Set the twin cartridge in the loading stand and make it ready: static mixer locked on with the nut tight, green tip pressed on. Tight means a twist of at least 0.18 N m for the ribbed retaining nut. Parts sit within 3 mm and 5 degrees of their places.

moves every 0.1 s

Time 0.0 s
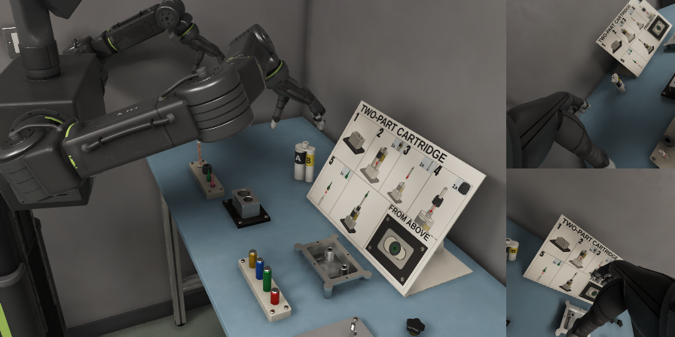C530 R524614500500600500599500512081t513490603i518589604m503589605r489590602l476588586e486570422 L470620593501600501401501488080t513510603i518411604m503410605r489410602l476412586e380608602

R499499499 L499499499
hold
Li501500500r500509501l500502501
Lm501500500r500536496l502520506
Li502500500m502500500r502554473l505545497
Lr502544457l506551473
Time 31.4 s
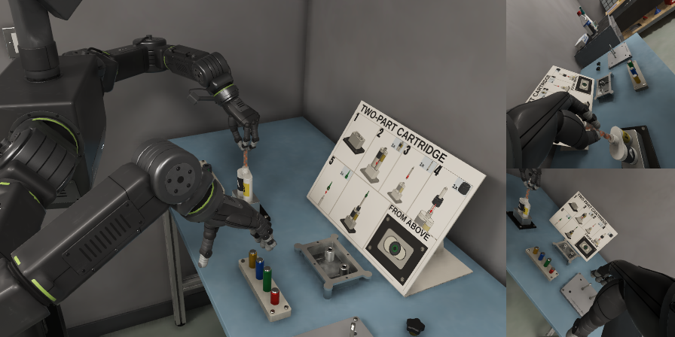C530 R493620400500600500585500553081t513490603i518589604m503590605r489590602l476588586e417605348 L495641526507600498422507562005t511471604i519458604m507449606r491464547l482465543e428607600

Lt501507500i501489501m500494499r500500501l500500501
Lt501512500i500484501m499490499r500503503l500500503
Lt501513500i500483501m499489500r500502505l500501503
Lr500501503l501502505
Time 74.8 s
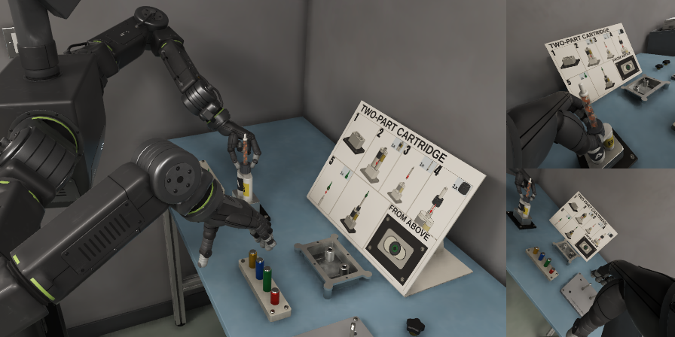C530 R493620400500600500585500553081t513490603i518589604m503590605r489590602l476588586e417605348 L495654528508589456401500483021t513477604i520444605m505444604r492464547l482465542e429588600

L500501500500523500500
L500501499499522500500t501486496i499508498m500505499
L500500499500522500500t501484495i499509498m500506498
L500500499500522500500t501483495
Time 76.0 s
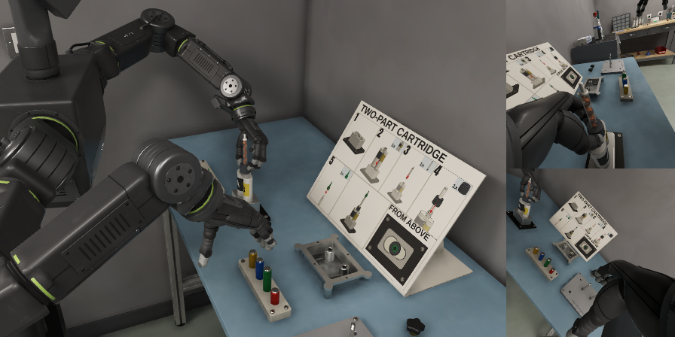C530 R493620400500600500585500553081t513490603i518589604m503590605r489590602l476588586e417605348 L496654527473589464421501561020t513477604i520444605m505444604r492464547l482465542e434590598

L498501497500524500500
L498500497500524500500
L498501498500523501500
L499501498500523501500
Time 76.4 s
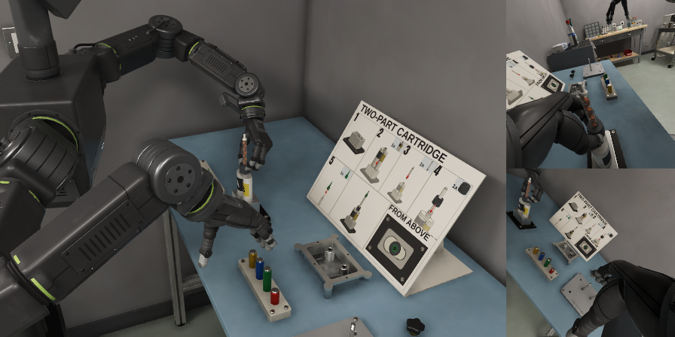C530 R493620400500600500585500553081t513490603i518589604m503590605r489590602l476588586e417605348 L496654527465590473441501581020t513477604i520444605m505444604r492464547l482465542e440593595

L498501497500523501500
L498500497500524501500
L498501498500524501500
L498501498500524500500
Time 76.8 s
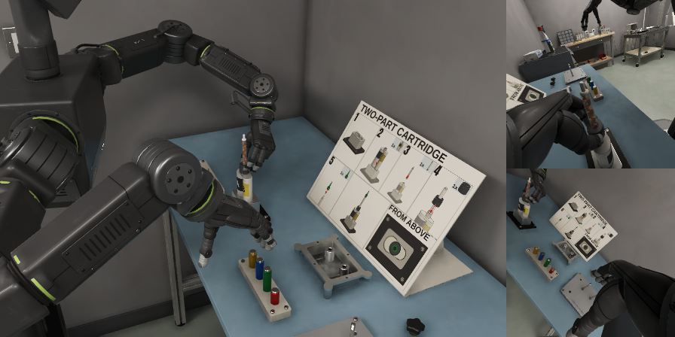C530 R493620400500600500585500553081t513490603i518589604m503590605r489590602l476588586e417605348 L496654527458589484465501594020t513477604i520443605m505444604r492464547l482465542e447595591

L497501497500523500500
L497500497500523501500
L497500498501523501500
L497501498501523501500
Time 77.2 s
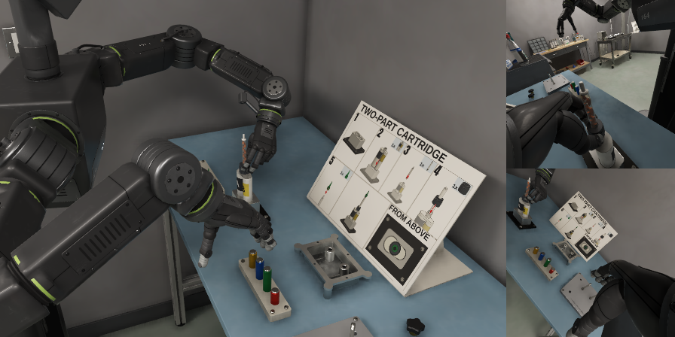C530 R493620400500600500585500553081t513490603i518589604m503590605r489590602l476588586e417605348 L496654527456590495492501600020t513477604i520443605m505444604r492464547l482465542e454597585

L497501497501524501500i498510497m501506498
L497501497500524501500
L496500498500524501500
L496500498501523500500
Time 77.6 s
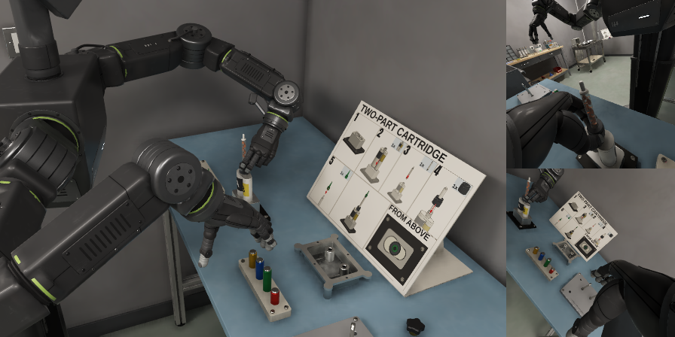C530 R493620401500600500585500553081t513490603i518589604m503590605r489590602l476588586e417605348 L496655526456589508521502598020t513477604i519444605m506445604r492464547l482465542e461592577

L496500499501521500500
L497500500501515500500
hold
hold
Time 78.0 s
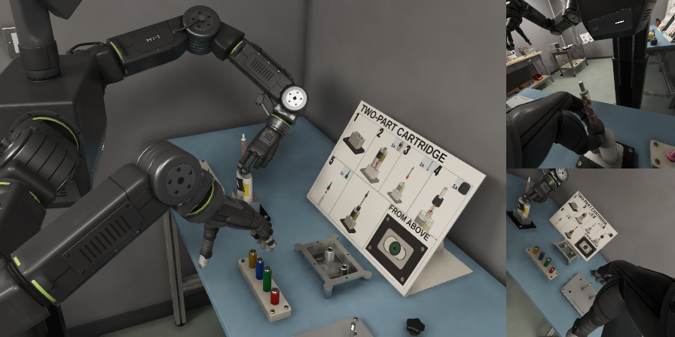C530 R493620400500600500585500553081t513490603i518589604m503590605r489590602l476588586e417605348 L496655526459590517539501592020t513477604i519444605m506445604r492464547l482465542e467580565

L497500501
hold
Lt500488496i499506498m500504499e504491489
Lt500496500i500502500m500501500
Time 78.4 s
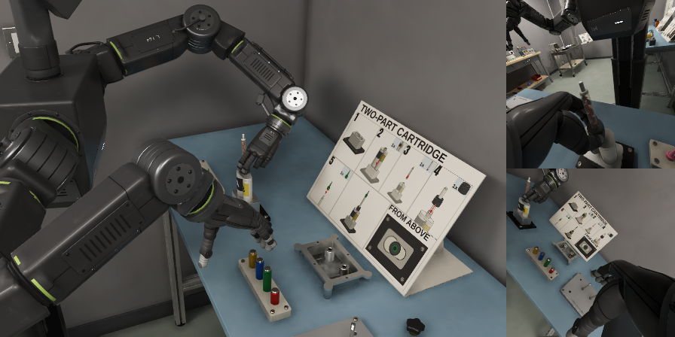C530 R493620400500600500585500553081t513490603i518589604m503590605r489590602l476588586e417605348 L496655526459590517539501592021t513478604i519444605m506445604r492464547l482465542e468579564

Lt500501500i500499500m500499500
Lt500501500i500499500m500498500
Lt500501500i500498500m500497500
Lt500502500i500497500m500497500
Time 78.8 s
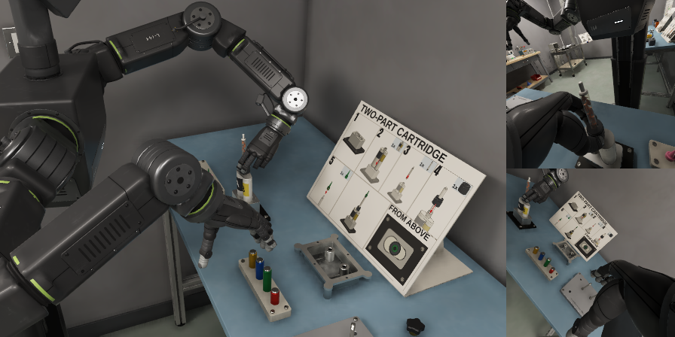C530 R493620400500600500585500553081t513490603i518589604m503590605r489590602l476588586e417605348 L496655526459589517540501592025t512480604i519442605m506443604r492464547l482465542e468577562

Lt501506500i500494500m500494500r500500501l500501501
Lt500507500i500494500m500494501l500501503
Lt500505500i500495500m500495501r500501505l500502505
Lr500501503l500501503
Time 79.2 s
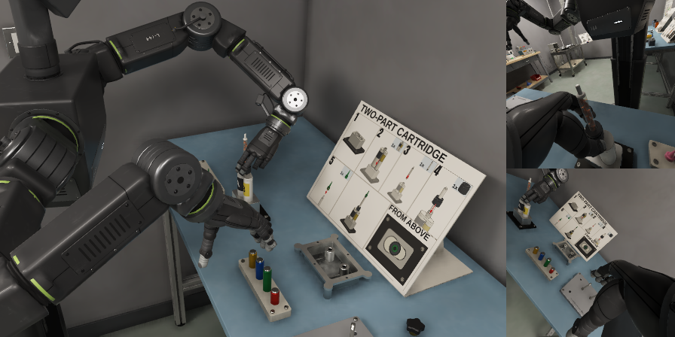C530 R493620400500600500585500553081t513490603i518589604m503590605r489590602l476588586e417605348 L496655526459589517540501592036t513486604i519436605m506437605r492464548l482466544e468577562

hold
Lr500500502l500500501
L499499501500498500500m500499500
L499499501500492500500l500500501
L499499502500485500500r500501503l501501503e492505518
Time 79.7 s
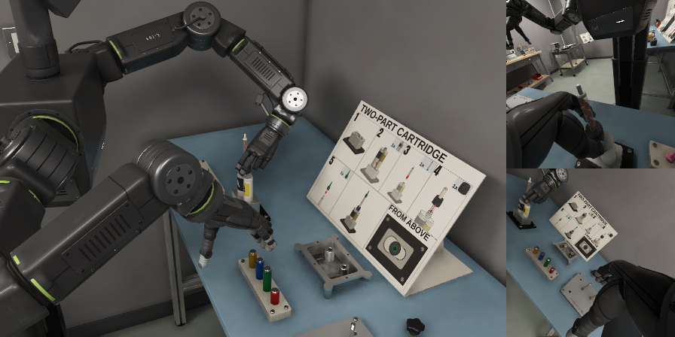C530 R493620400500600500585500553081t513490603i518589604m503590605r489590602l476588586e417605348 L496655526458589516537501593040t512487604i519435605m506435605r492465553l482467548e468577563

L499500502500480500500
L499500503500478500500e485509527
L499500503500478500500e484509527
L499500503499479500500e483510528
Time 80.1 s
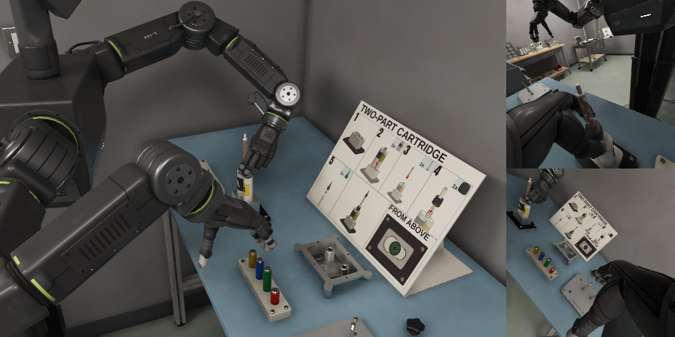C530 R493620400500600500585500553081t513490603i518589604m503590605r489590602l476588586e417605348 L496655526455589506512500599040t512487604i519435605m506434605r492466555l482468550e463580572

L499499502499479500500e482509526
L499500502499478500500
L499500502500478500500e480509524
L499499502500478500500
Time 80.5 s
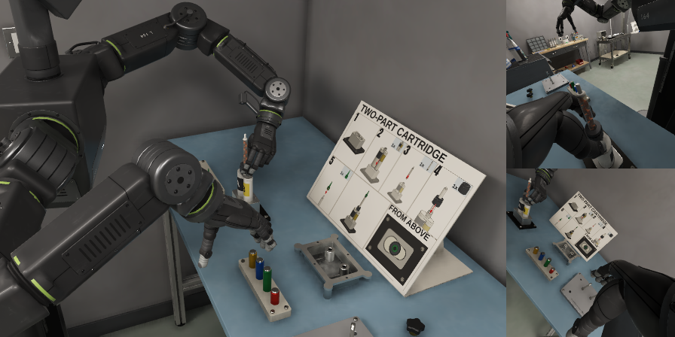C530 R493620400500600500585500553081t513490603i518589604m503590605r489590602l476588586e417605348 L496655526455589493486500599040t512487604i519435605m506434605r492466555l482468550e456582580

L499499502500479500500e479509523
L499499502500479499500
L498499502500479499500e477509520
L498500502499478500500
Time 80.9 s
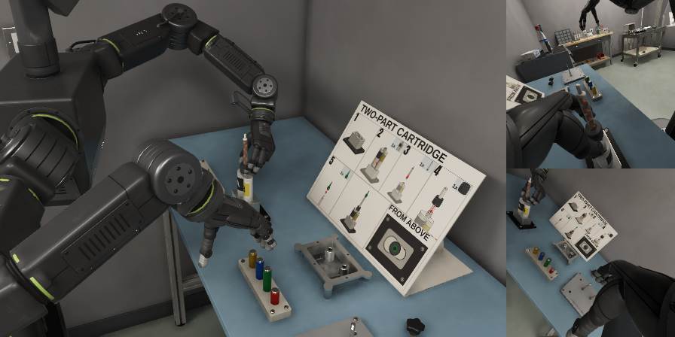C530 R493620400500600500585500553081t513490603i518589604m503590605r489590602l476588586e417604348 L496655527459589482461500592040t512487604i519435605m506434605r492466555l482468550e449584588

L498500502499478500500e477510518
L499499502499478500500
L498499502500479500500e479506515
L498500502500479500500
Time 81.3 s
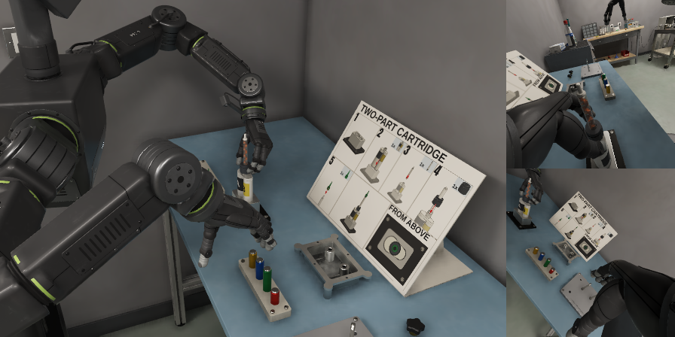C530 R493620400500600500585500553081t513490603i518589604m503590605r489590602l476588586e417605348 L496655527465589471438500578040t512487604i519435605m506434605r492466555l482468550e441587594

L498500502500479500500e481504511
L498500502500478499500e482502510
L498500501500478500500e483500508
L498499501500479500500e486495506
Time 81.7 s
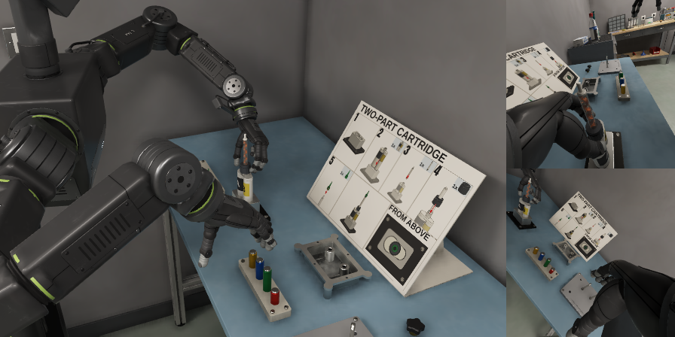C530 R493620400500600500585500553081t513490603i518589604m503590605r489590602l476588586e417604348 L496655527473589464421500562040t512487604i519435605m506434605r492466555l482468550e435587598

L498499501500479500500e489493504
L498498501500479499500e492488502
L497499500500478500500e494487501
L496500500500479500500
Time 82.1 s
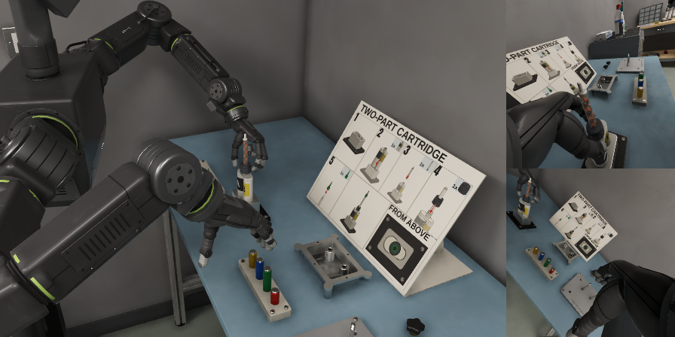C530 R493620400500600500585500553081t513490603i518589604m503590605r489590602l476588586e417604348 L496655528484590458407500536040t512487604i519435605m506434605r492466555l482468550e431584599

L497499499500479500500e491508505
L498499499500479500500
L499499501500478499500
L499499502500477499500
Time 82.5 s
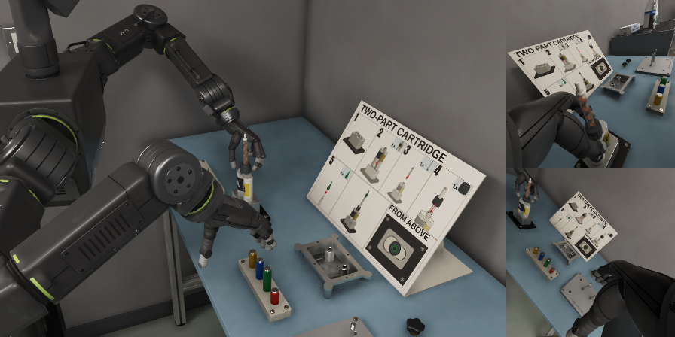C530 R493620400500600500585500553081t513490603i518589604m503590605r489590602l476588586e417604348 L495655527495590456401500511040t512487604i519435605m506434605r492466555l482468550e428588601

L498499502500477499500
L498499501500478499500
L498499500500478499500
L498500500499478500500
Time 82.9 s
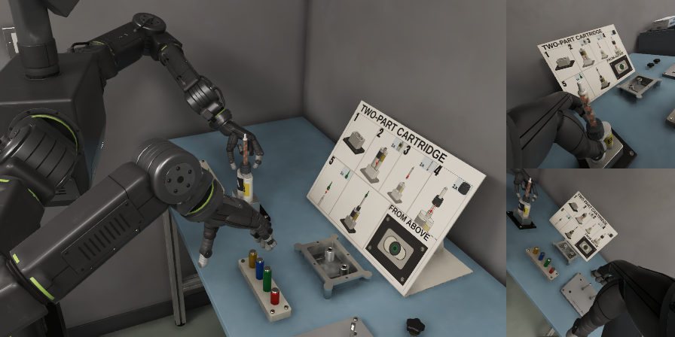C530 R493620400500600500585500553081t513490603i518589604m503590605r489590602l476588586e417604348 L495655528508590456401501484040t512487604i519435605m506434605r492466555l482468550e427593601

L498500499499478500500
L498500499500479500500
L498500499500479500500
L498499499500479499500
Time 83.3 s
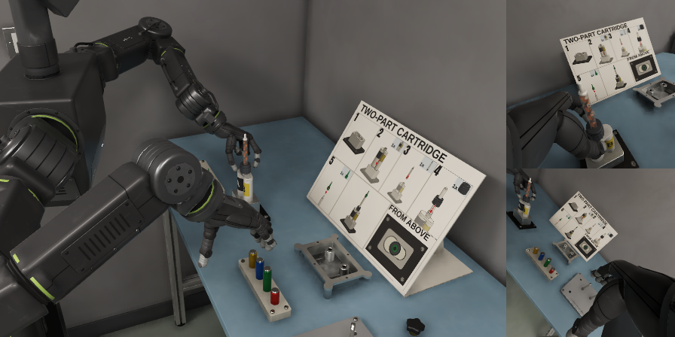C530 R493620400500600500585500553081t513490603i518589604m503590605r489590602l476588586e417604348 L495655527519589459409500458040t512487604i519435605m506434605r492466555l482468550e431595600

L497500500500478499500e524499489
L497499500500478500500
L498500498500479500500e530493483
Re502503500 L498500498500481500500e535478478
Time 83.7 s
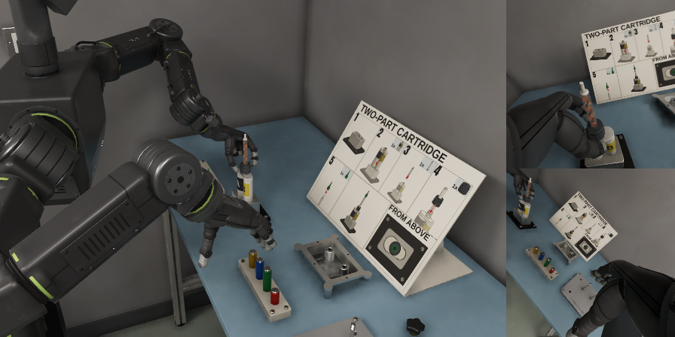C530 R493620400500600500585500553081t513490603i518589604m503590605r489590602l476588586e416603348 L495655527529589465423500436040t512487604i519435605m506434605r492466555l482468550e440595595

L499500499501487500500e527475481
Re504506500
hold
hold
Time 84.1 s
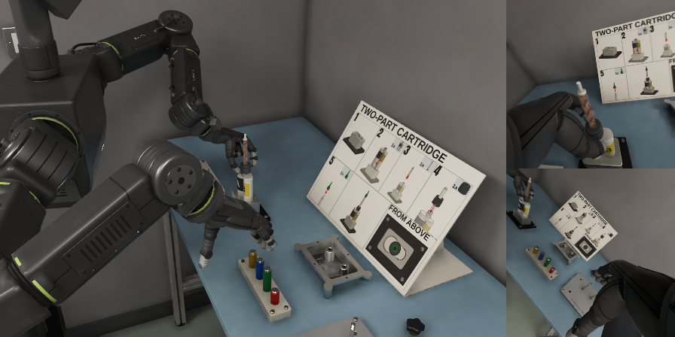C530 R493620400500600500585500553081t513490603i518589604m503590605r489590602l476588586e417605348 L495655527533589470431501427040t512487604i519435605m506434605r492466555l482468550e447589591

hold
hold
Lt500499500m500501500
Lt500498500
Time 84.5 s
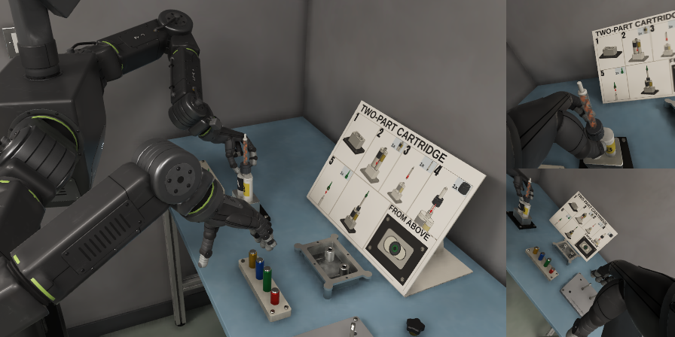C530 R493620400500600500585500553081t513490603i518589604m503590605r489590602l476588586e417605348 L495655527533589470431501427039t512487604i519435605m506435605r492466555l482468550e447589590

Lt500493499i500503500m500503499r500500499l500499499
L498499501t500497500m500503500r499500500l500499500
Lt500496500i500502500
Lt501490498i500505499m499505499r500500498l500500499
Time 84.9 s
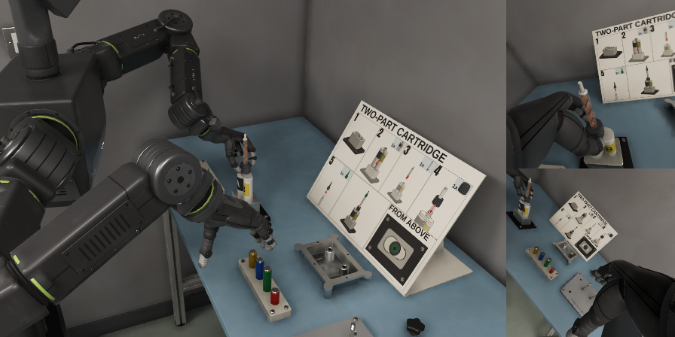C530 R493620400500600500585500553081t513490603i518589604m503590605r489590602l476588586e417605348 L495655527533589470431501427032t513483604i519437605m506438605r491466555l482467550e447589591

Lt500501500i501500500m500501500r501500500l500501500
Lt500498500i500504500m500505500r500500501
Lt500504501l500500501
Li500504500m500504500
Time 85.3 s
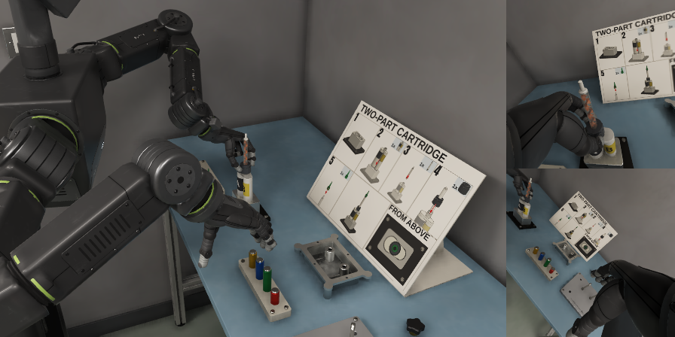C530 R493620400500600500585500553081t513490603i518589604m503590605r489590602l476588586e417605348 L495655527533589470431501427026t513481604i520442605m505443605r491466556l482467550e447589591

Li500504500m499500500
Li500504500m500499500
Li500504500
Lt500496500i500501500m500502500
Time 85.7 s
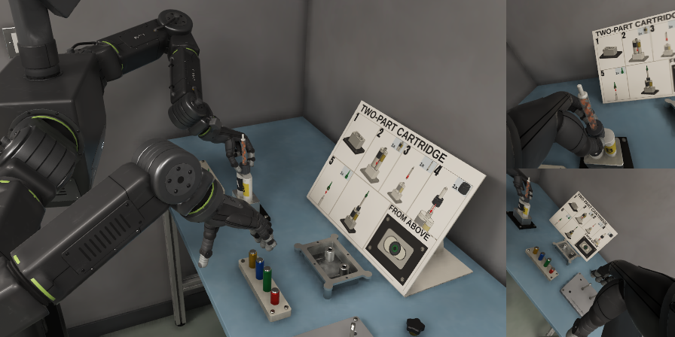C530 R493620400500600500585500553081t513490603i518589604m503590605r489590602l476588586e417605348 L495655527533589470431501427026t513482605i520445605m505442605r491466556l482467550e446589591

Lt500489498i499503499m500505499r500500498l500500498
L499500501500504500500t500491498i499502499m500504499l501500498
L500500501500512500500t500492499i499505499m500504499r500500497
L500501502500519500500t500491498i500506498m500506498l501500498
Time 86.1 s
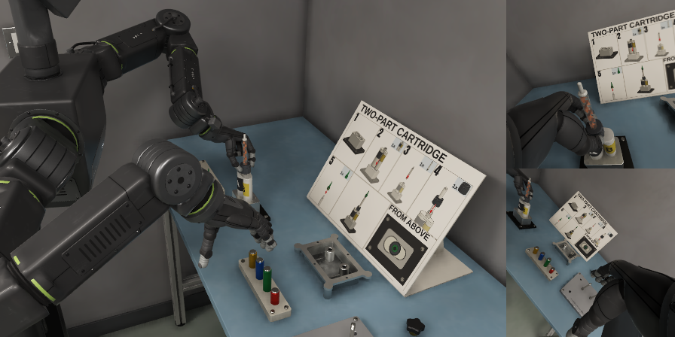C530 R493620400500600500585500553081t513490603i518589604m503590605r489590602l476588586e417605348 L495655527530590467426501433022t513479604i519444605m505444605r491466553l482467548e445589592

L500501502500522500500t500489497i500507498r500500498
L500501502499523500500t500487497i499508498m500507498r500500498l500500498
L500500501499523500500t500485496r500500498l500500498
L500500501500523500500t500484496i499509498m499508498r500500498
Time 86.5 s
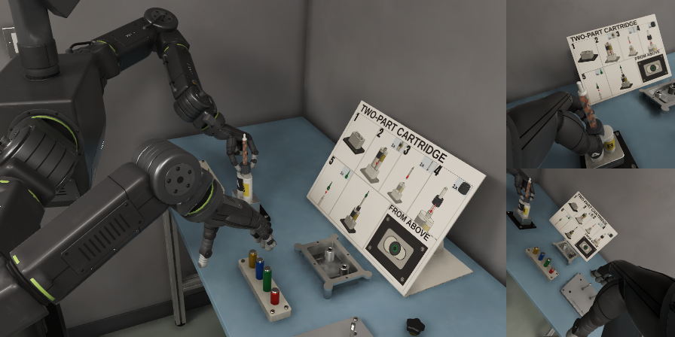C530 R493620400500600500585500553081t513490603i518589604m503590605r489590602l476588586e417605348 L495655527520589460410500456021t514479604i520445605m506445605r492467551l482467546e436589597

L500500501500523500500t500483495m499508497r500500498l500499498
L500501501500523500500r500500498
L500501501499522500500r500499498l500499498
L500501501499522500500
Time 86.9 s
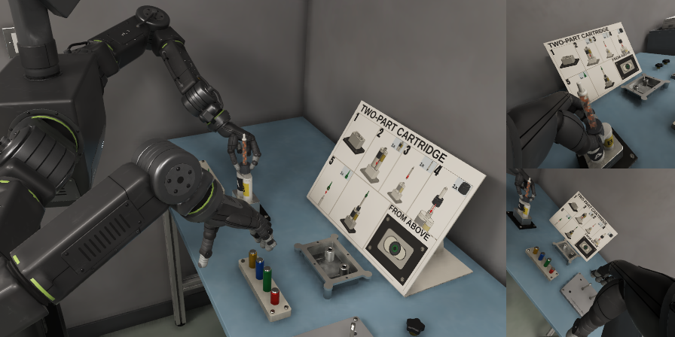C530 R493620400500600500585500553081t513490603i518589604m503590605r489590602l476588586e417605348 L495655527508590456402500483020t514478604i520445605m505445605r492466549l482466544e430588600

L500500501499523500500
L500500500500523500500
L500500500500523500500t499484495i498509497r500499499l500499499
L500501500500522500500
